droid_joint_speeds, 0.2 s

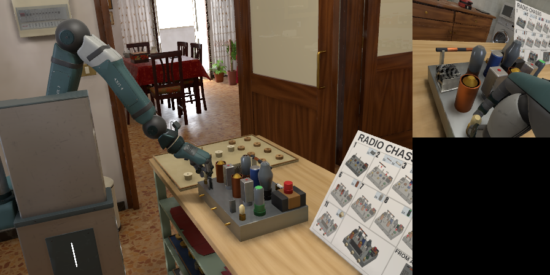R joints 111 13 138 -14 36, -73 -444 904, 26 -30 -92, -75 -66 0, 2, tips 13 33 124, 16 56 125, 6 45 63. Torso joints 575. Base. Camera -1193 -141 1422, 91 -26 -32, -29 -95 -8

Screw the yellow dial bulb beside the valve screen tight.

[0.01, 0.03, 0.10, -0.24, 0.25, 1.00, 0.000, 0.000, 0.000, 0.000, 0.000, 0.000, 0.000, 0.000, 0.000, 0.000, 0.000, 0.000, 0.00]
